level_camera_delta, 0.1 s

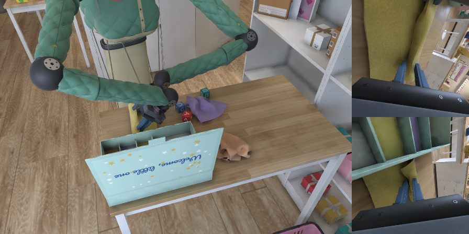R -207 926 920, -68 71 -19, -68 -71 -19, 12. L -240 927 1057, -68 71 -19, -68 -71 -19, 22. Base. Camera 962, -3 68 73, 100 4 0

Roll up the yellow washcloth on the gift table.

R499496500500500500509 L498496499500500500501 B500500500
